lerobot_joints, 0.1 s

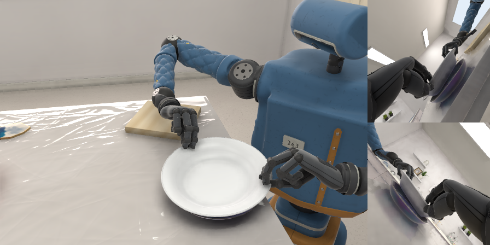R joints 59 104 -61 138 40 22 32, 437 -247 67, 61 54 -58, 21 59 78, 0, tips 18 41 122, 24 58 124, 6 54 123, -14 43 56. L joints 78 47 -74 136 10 -23 50, 455 -25 67, 50 -66 -56, -5 62 -78, 0, tips 18 -41 121, 25 -58 124, 6 -53 121, -14 -43 56. Torso joints 246. Camera 982 119 499, -72 -50 -49, -57 82 0
{"right_j1.pos": 59.2, "right_j2.pos": 104.0, "right_j3.pos": -61.0, "right_j4.pos": 137.5, "right_j5.pos": 39.6, "right_j6.pos": 21.6, "right_j7.pos": 32.2, "right_grip.pos": 0, "right_thumb_x.pos": 17.7, "right_thumb_y.pos": 40.8, "right_thumb_z.pos": 122.2, "right_index_x.pos": 24.5, "right_index_y.pos": 57.6, "right_index_z.pos": 124.3, "right_middle_x.pos": 5.6, "right_middle_y.pos": 53.5, "right_middle_z.pos": 122.5, "right_ring_x.pos": -13.5, "right_ring_y.pos": 42.6, "right_ring_z.pos": 56.4, "left_j1.pos": 78.4, "left_j2.pos": 46.9, "left_j3.pos": -73.8, "left_j4.pos": 135.9, "left_j5.pos": 10.4, "left_j6.pos": -23.0, "left_j7.pos": 50.4, "left_grip.pos": 0, "left_thumb_x.pos": 18.1, "left_thumb_y.pos": -41.1, "left_thumb_z.pos": 121.3, "left_index_x.pos": 24.5, "left_index_y.pos": -58.4, "left_index_z.pos": 124.1, "left_middle_x.pos": 5.6, "left_middle_y.pos": -53.5, "left_middle_z.pos": 121.3, "left_ring_x.pos": -13.6, "left_ring_y.pos": -43.1, "left_ring_z.pos": 56.0, "t1.pos": 246.2}

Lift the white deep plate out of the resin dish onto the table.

{"right_j1.pos": 58.8, "right_j2.pos": 103.9, "right_j3.pos": -60.3, "right_j4.pos": 137.2, "right_j5.pos": 38.5, "right_j6.pos": 22.0, "right_j7.pos": 32.5, "right_grip.pos": 0, "right_thumb_x.pos": 22.1, "right_thumb_y.pos": 71.1, "right_thumb_z.pos": 106.0, "right_index_x.pos": 23.4, "right_index_y.pos": 40.4, "right_index_z.pos": 117.1, "right_middle_x.pos": 5.6, "right_middle_y.pos": 41.6, "right_middle_z.pos": 115.5, "right_ring_x.pos": -13.5, "right_ring_y.pos": 42.6, "right_ring_z.pos": 56.4, "left_j1.pos": 78.2, "left_j2.pos": 46.7, "left_j3.pos": -73.6, "left_j4.pos": 136.1, "left_j5.pos": 9.7, "left_j6.pos": -23.3, "left_j7.pos": 50.1, "left_grip.pos": 0, "left_thumb_x.pos": 21.1, "left_thumb_y.pos": -68.1, "left_thumb_z.pos": 106.3, "left_index_x.pos": 23.5, "left_index_y.pos": -41.1, "left_index_z.pos": 117.0, "left_middle_x.pos": 5.6, "left_middle_y.pos": -46.5, "left_middle_z.pos": 117.3, "left_ring_x.pos": -13.5, "left_ring_y.pos": -43.1, "left_ring_z.pos": 55.9, "t1.pos": 246.2}
